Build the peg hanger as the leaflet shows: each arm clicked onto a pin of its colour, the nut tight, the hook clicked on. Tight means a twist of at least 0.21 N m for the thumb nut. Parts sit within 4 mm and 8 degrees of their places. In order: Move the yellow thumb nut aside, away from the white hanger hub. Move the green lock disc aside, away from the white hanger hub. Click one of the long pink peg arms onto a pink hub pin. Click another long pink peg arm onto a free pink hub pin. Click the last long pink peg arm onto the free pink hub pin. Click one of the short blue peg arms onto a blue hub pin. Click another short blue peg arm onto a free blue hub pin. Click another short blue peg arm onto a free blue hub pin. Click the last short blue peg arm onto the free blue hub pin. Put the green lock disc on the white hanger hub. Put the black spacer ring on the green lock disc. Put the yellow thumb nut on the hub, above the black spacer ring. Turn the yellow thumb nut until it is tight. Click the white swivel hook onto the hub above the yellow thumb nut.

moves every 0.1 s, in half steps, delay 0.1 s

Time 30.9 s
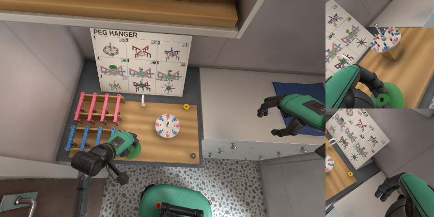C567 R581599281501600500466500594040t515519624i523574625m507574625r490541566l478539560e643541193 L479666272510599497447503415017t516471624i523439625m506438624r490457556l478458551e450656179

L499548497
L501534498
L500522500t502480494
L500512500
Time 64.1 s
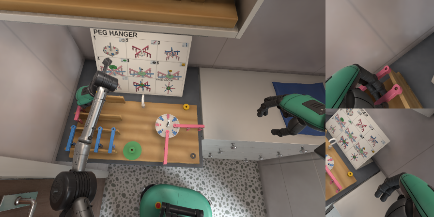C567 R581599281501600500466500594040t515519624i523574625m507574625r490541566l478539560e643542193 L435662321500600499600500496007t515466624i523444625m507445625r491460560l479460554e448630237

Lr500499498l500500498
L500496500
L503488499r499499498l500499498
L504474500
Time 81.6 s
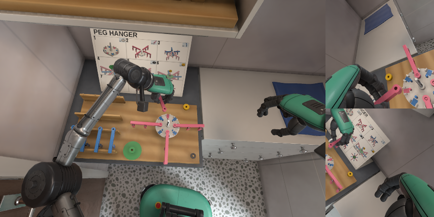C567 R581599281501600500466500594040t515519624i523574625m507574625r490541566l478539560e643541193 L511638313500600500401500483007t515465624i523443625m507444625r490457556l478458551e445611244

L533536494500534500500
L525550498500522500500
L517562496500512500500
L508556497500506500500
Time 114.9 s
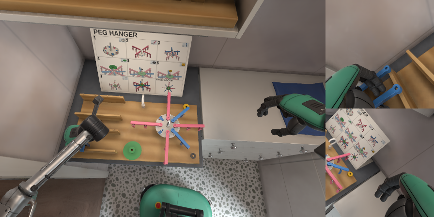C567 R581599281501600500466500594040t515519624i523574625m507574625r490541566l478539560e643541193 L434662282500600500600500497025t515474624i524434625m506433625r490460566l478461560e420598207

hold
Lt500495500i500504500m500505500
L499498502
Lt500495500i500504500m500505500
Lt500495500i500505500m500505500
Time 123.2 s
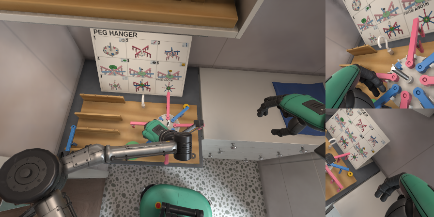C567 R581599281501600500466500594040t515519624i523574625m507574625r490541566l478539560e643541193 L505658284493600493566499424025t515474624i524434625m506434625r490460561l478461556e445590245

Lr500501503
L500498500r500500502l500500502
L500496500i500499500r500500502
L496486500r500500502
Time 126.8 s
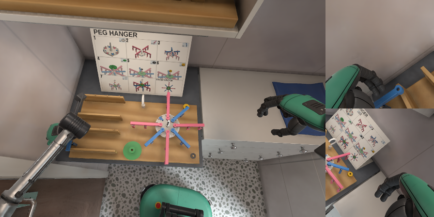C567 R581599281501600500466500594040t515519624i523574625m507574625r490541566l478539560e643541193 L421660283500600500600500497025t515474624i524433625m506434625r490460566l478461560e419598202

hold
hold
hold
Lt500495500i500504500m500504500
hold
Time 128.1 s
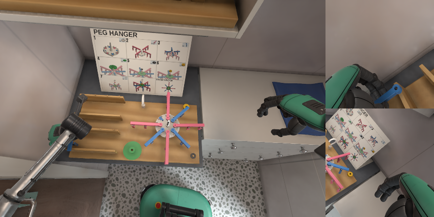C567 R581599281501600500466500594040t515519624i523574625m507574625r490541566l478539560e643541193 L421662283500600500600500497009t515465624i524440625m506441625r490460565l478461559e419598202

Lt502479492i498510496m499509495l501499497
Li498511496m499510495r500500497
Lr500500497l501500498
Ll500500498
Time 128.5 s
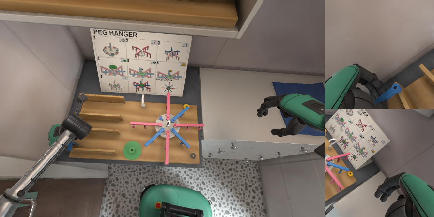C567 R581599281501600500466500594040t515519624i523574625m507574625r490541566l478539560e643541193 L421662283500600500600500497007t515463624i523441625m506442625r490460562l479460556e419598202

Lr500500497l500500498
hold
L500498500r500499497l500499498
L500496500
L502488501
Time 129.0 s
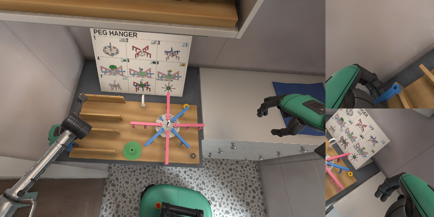C567 R581599281501600500466500594040t515519624i523574625m507574625r490541566l478539560e643541193 L421661283500600500600500497007t515463624i523441625m506442625r491459558l479459553e419598202

L504476500500502500500r499499498l500499498
L515472504500514500500
L537474511500532500500e499506491
L554474516500546500500r500498499e501506492
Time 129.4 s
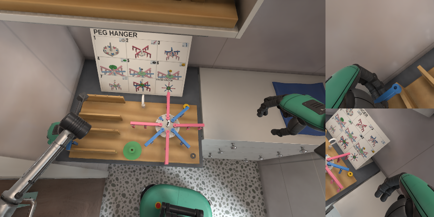C567 R581599281501600500466500594040t515519624i523574625m507574625r490541566l478539560e643542193 L425656284500600500599500486007t515463624i523441625m506442625r490459556l478458551e419599201

L564474519498552499500e501506492
L568474520499554497500
L568476520501554498500
L568476520501554498500
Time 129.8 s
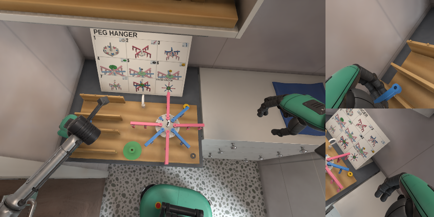C567 R581599281501600500466500594040t515519624i523574625m507574625r490541566l478539560e643541193 L439651288500600500586500448007t515463624i523441625m506442625r490457556l478458551e419599200

L568476520501554498500
L568480520500554500500
L568482520500554500500
L568486518499554497500
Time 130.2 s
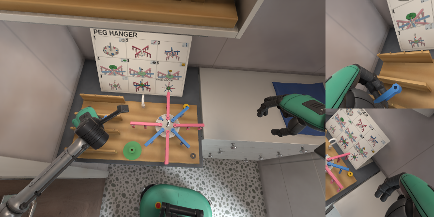C567 R581599281501600500466501594040t515519624i523574625m507574625r490541566l478539560e643541193 L453646293499600500558500419007t515463624i523441625m506442625r490457556l478458551e419598202

L568488520499554497500
L568492520501554498500t501481493
L569496521501554498500
L571498522501554498500
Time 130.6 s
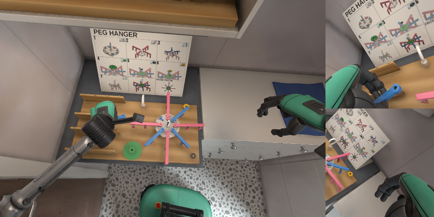C567 R581599281501600500466500594040t515519624i523574625m507574625r490541566l478539560e643541193 L468644297500600500521500402007t515463624i523441625m506442625r490457556l478458551e420597206

L571502522499554497500
L571506522499554497500
L571510522501554498500
L572512520501554498500e516484544
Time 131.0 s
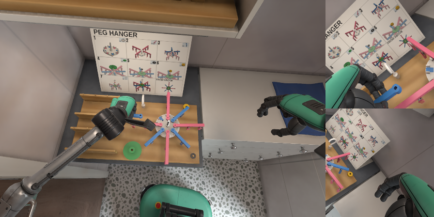C567 R581599281501600500466500594040t515519624i523574625m507574625r490541566l478539560e643541193 L484645302500600500480500402007t515463624i523441625m506442625r490457556l478458551e422595214

L572512520500554500500e520482550
L569512521500554500500e525484554
L568516520499554497500e528490556
L557516520499546497500
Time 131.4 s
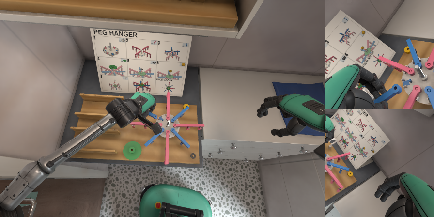C567 R581599281501600500466501594040t515519624i523574625m507574625r490541566l478539560e643541193 L499648306500600500443499418007t515463624i523441625m506442625r490457556l478458551e428592225

L538522512501534498500
L522526505501520498500
L508524501500510500500
L500518500500506500500
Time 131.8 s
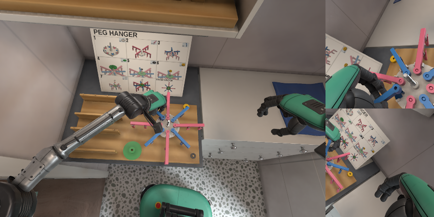C567 R581599281501600500466500594040t515519624i523574625m507574625r490541566l478539560e643541193 L505653308500600500429500429007t515463624i523441625m506442625r490457556l478458551e431592230

hold
hold
hold
L501498498502504501500
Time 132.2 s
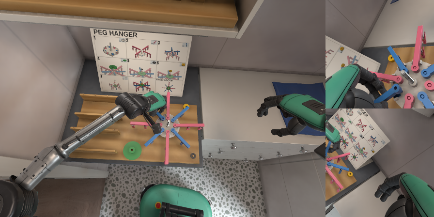C567 R581599281501600500466500594040t515519624i523574625m507574625r490541566l478539560e643541193 L505654308500600500428500430007t515463624i523441625m506442625r490457556l478458551e431592231

L503498497502508501500
L503502497
L501506498
L500508500
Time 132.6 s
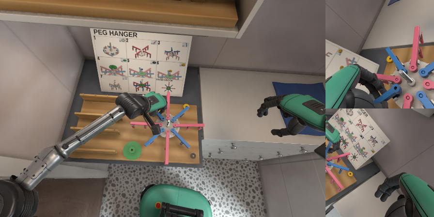C567 R581599281501600500466500594040t515519624i523574625m507574625r490541566l478539560e643541193 L505655308500600501426500433007t515463624i523441625m506442625r490457556l478458551e431593231

L500508500
L500508500
L500508500
hold
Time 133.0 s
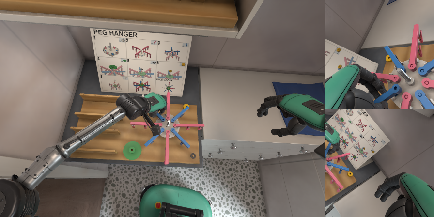C567 R581599281501600500466500594040t515519624i523574625m507574625r490541566l478539560e643541193 L506657308500600501426500433007t515463624i523441625m506442625r490457556l478458551e432593231

hold
hold
L501502498503500503500t503471486i498514494m500514493
L501504498506502507500t504467483i497517493m499516491
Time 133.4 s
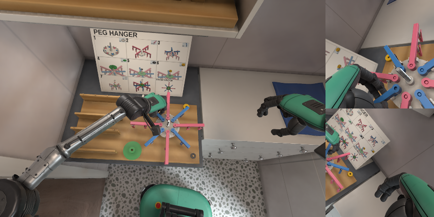C567 R581599281501600500466500594040t515519624i523574625m507574625r490541566l478539560e643541193 L505657308499600501426500433006t515463624i524442625m506442625r490457556l478458551e432593231

L502502496511502511500m499517491
L504502495515500515500
L504502495520500519500
L504504495523500523500
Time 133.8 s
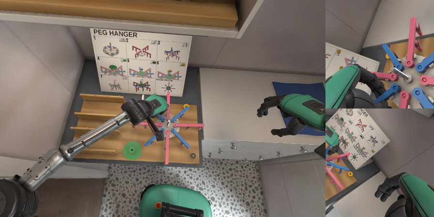C567 R581599281501600500466501594040t515519624i523574625m507574625r490541566l478539560e643541193 L506657308488599512426499433006t515462624i523442625m510442625r490457556l478458551e432593231

L505504493522500520500
L504504495519500517500
L504504495512502512500e506494507
L502502496502502505500
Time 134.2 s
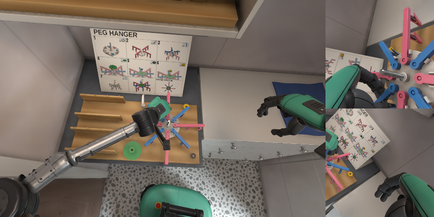C567 R581599281501600500466500594040t515519624i523574625m507574625r490541566l478539560e643541193 L506658308476594525426499433006t515463624i523442625m510442625r490457556l478458551e432592232

L498502499489500491500
L495500502478500480500m495518490
L495498502475500476500
L495498502476500479500
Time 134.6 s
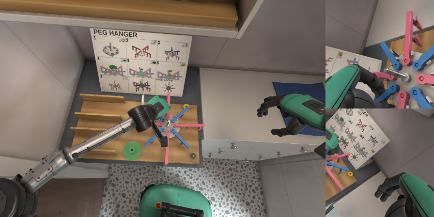C567 R581599281501600500466501594040t515519624i523574625m507574625r490541566l478539560e643541193 L506658308488598513426500433006t515462624i523442625m510442625r490457556l478458551e432592231

L497498501484500487500
hold
R501498498
hold
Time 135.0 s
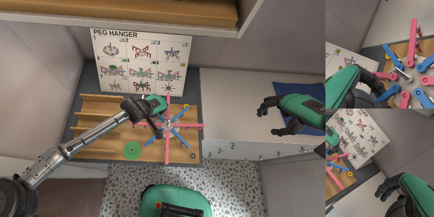C567 R581599281501600500466501594040t515519624i523574625m507574625r490541566l478539560e643541193 L506657308494600506426500433006t515463624i523442625m510442625r490457556l478458551e432592231

Lt503475488i498512495m496515492
Lt501491497i500504499m498505498
Lt500501500i500499500m500499500
Lt500501500i500498500
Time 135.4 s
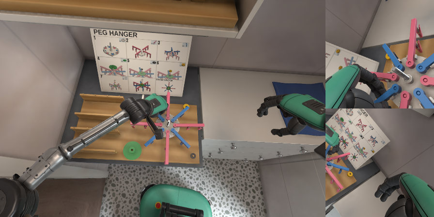C567 R581599281501600500466501594040t515519624i523574625m507574625r490541566l478539560e643541193 L506657308494600506426500433008t515464624i523441625m509441625r490457556l478458551e432592231

Lt500501500i500498500m501498500
Lt500501500i500498500m501498500
Lt500506500i500494500m500495500r500501501l500501501
Lt500512500i500488500m500489500r500501502l500500503
Lt500514500i500486500m499487500r500502506l500501503
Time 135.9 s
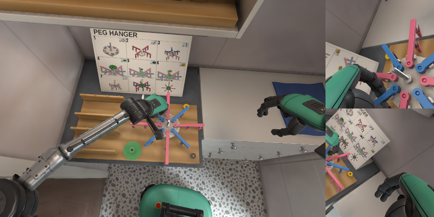C567 R581599281501600500466500594040t515519624i523574625m507574625r490541566l478539560e643541193 L506657308494600506425499433017t515468624i523436625m510437625r490458556l478459552e432592231

Li500491500m499491500r500501504l501503504
Li500497500m497496500r500503504l501502505
Lr500502503l500500503
Lr500501503l500499503
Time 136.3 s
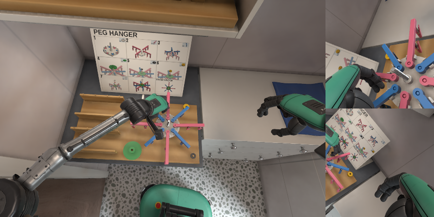C567 R581599281501600500466500594040t515519624i523574625m507574625r490541566l478539560e643541193 L506657308494600506426499433040t515480624i524425625m508426625r490460562l479461557e432592231

L500498500r500500502l500500502
Lr500500502
Lr500500502
L498496499r500499501
L497484497r500499501
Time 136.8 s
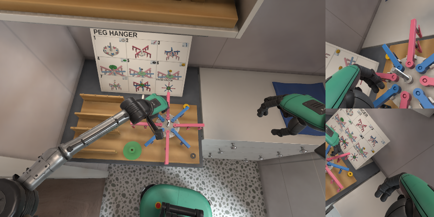C567 R581599281501600500466500594040t515519624i523574625m507574625r490541566l478539560e643541193 L506657308494600506426499433040t515481624i524426625m507426625r490461565l478461559e432592231

L492472488500498500500
L472464460497490497500
L448464428492484492500
L433476406491480490500
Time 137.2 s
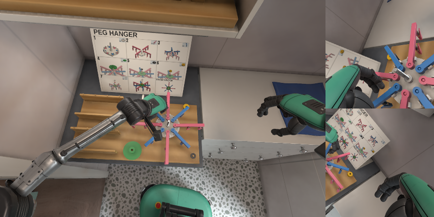C567 R581599282501600500466501594040t515519624i523574625m507574625r490541566l478539560e643541193 L501651302495600505429500430040t515481624i524426625m507426625r490460566l478461559e425593221

L430494400491480490500
L431518403491482490500
L436538410491482492500e484540376
L452550429491484492500e495534400
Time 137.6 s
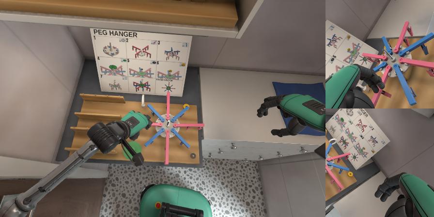C567 R581599281501600500466500594040t515519624i523574625m507574625r490541566l478539560e643541193 L486652281502600500439501420040t515481624i524426625m507426625r490460566l478461559e418601193

L467556449492488492500
L480554470
L489552485
L496542494
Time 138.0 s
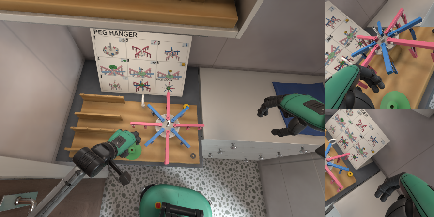C567 R581599281501600500466500594040t515519624i523574625m507574625r490541566l478539560e643541193 L480663272506600496445500416040t515481624i524426625m507426625r490460566l478461559e418603184

L499530497
L501516498
L500504500
hold
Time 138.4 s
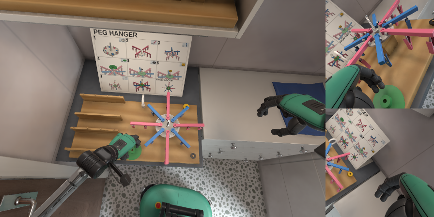C567 R581599281501600500466501594040t515519624i523574625m507574625r490541566l478539560e643541193 L480669271506600496445500416040t515481624i524426625m507426625r490460566l478461559e418603184

hold
L500512504
L499526508
L499530506
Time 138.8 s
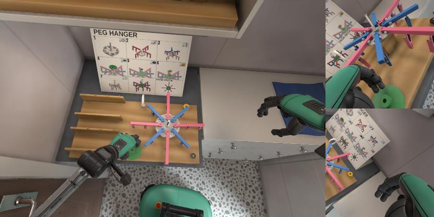C567 R581599281501600500466500594040t515519624i523574625m507574625r490541566l478539560e643541193 L480672272506600496445500416040t515481624i524426625m507426625r490460566l478461559e418602186

L499526502
L500514500
hold
hold
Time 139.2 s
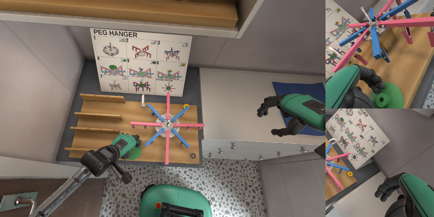C567 R581599281501600500466500594040t515519624i523574625m507574625r490541566l478539560e643541193 L480675273506600496445500416040t515481624i524426625m507426625r490460566l478461559e418602188

hold
L500504500t500497500i500502500m500501501
Lt500492500i500507500m500507501
L498506499t500488500i500511500m500511501
Lt500489500i500511500m500511500
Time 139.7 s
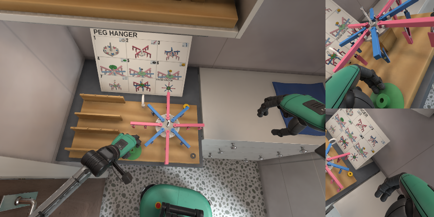C567 R581599281501600500466500594040t515519624i523574625m507574625r490541566l478539560e643541193 L480675273506600497445501416028t515475624i524432625m507432625r490460566l478461559e418602188

Lt500498499i500499500m500499500
Lt501491497i499499499m499499499r500499498l501500498
Lt501484495i499502498m499502498r500500497
Lt501484495i499506498m499505498l501500497
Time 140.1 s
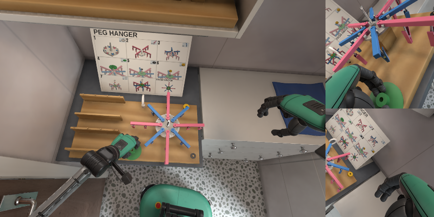C567 R581599281501600500466500594040t515519624i523574625m507574625r490541566l478539560e643541193 L480675273506600496445500416020t516470623i523435624m506435623r490459564l479461558e418602188

Lt501484495i499508498m500509498r500500497
L500502500i499508498r500500497l501500497
Lm500509498
Lt500484495i499508498r500500497l500500498
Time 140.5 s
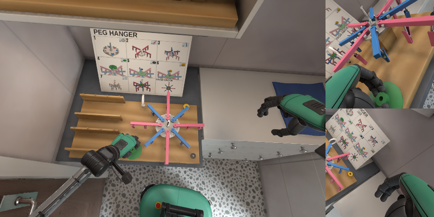C567 R581599281501600500466500594040t515519624i523574625m507574625r490541566l478539560e643541193 L480675273506600496445500416018t516469623i523436624m506436624r491460561l480461555e418602188

L501500498l500500498
L499496497
L498492499r499499498l500499498
L500488500
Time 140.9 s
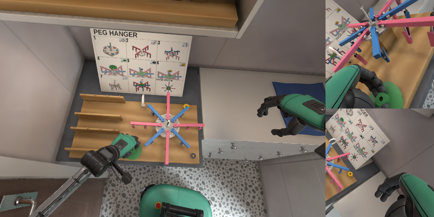C567 R581599281501600500466500594040t515519624i523574625m507574625r490541566l478539560e643541193 L480675273506600496445500416018t515469623i523436624m506436624r490460559l479461553e418602188

L502480501e501510492
L502476501r500499499l500499499e501508492
L500484500
hold
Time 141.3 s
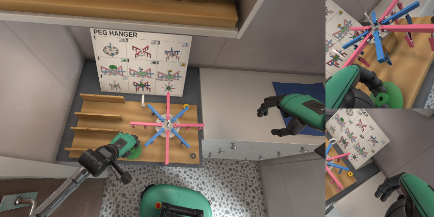C567 R581598281501600500466500594040t515519624i523574625m507574625r490541566l478539560e643541193 L480671273506600496445500416018t515469623i523436624m506436624r490459557l478459552e418603186

Lr500499499l500499499
hold
L500498500
L500486500
L498474499
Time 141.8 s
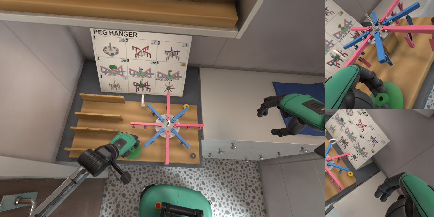C567 R581599281501600500466501594040t515519624i523574625m507574625r490541566l478539560e643541193 L480670273506600496445500416018t515469623i523436624m506436624r490458556l478458551e418603186

L498460499
L496452498
L496448500t500485496r500499500
L496446500
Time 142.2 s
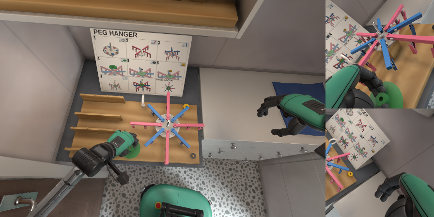C567 R581599281501600500466500594040t515519624i523574625m507574625r490541566l478539560e643541193 L479660272506600496445500416018t515469623i523436624m506436624r490458556l478458551e418603183

L498446499e501510492
L502448501t501482494i499509497m500510496
L522450516500498500500
L546454530499498502500
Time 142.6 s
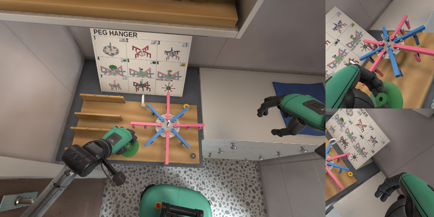C567 R581599281501600500466500594040t515519624i523574625m507574625r490541566l478539560e643541193 L480649273506600496446500416018t514469624i523437624m506436624r490457556l478458551e418604184

L563460542
L574464547
L577468548499498502500
L579470549
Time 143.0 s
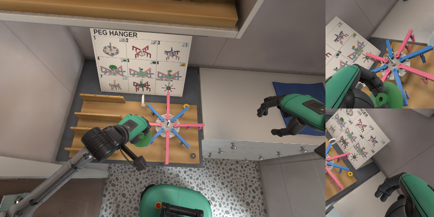C567 R581599281501600500466501594040t515519624i523574625m507574625r490541566l478539560e643541193 L495641283505600495446498416018t514469624i523437624m506436624r490457556l478458551e420597205

L579474549502498501500
L579480549
L573488544502500501500
L562496537
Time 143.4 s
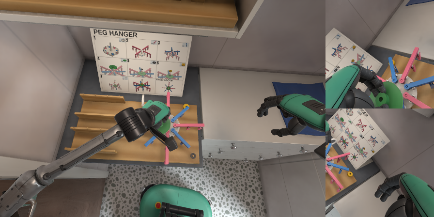C567 R581599281501600500466500594040t515519624i523574625m507574625r490541566l478539560e643541193 L512637293504600495447498415018t514469624i523437624m506436624r490457556l478458551e428590225

L536508522502498501500
L512516507
L498512499t501486496i499508498m500509497
Lt501489498i499506499m500507498
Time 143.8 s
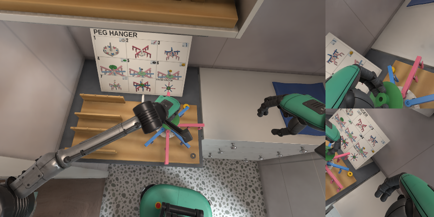C567 R581599281501600500466500594040t515519624i523574625m507574625r490541566l478539560e643541193 L517639296504600495448498415018t514469624i523437624m506436624r490457556l478458551e431589230

hold
Lt501488497
L503500499t501487496
L503506497502502501500
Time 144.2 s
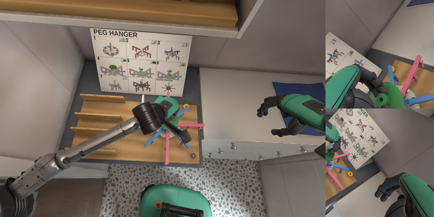C567 R581599281501600500466500594040t515519624i523574625m507574625r490541566l478539560e643541193 L517639296504600496448498415018t514470624i523438625m506436625r490457556l478458551e431589230

L505510493503502503500
L502510494503500503500
L501508498
L500508500
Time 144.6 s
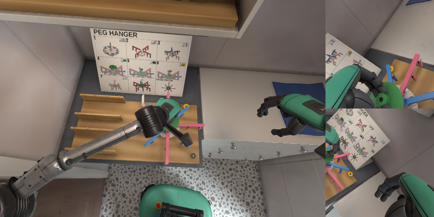C567 R581599281501600500466500594040t515519624i523574625m507574625r490541566l478539560e643541193 L517641295502600498447499415018t514470624i523438625m506436625r490457556l478458551e431589230

L500508500
L500508500
L500508500
hold
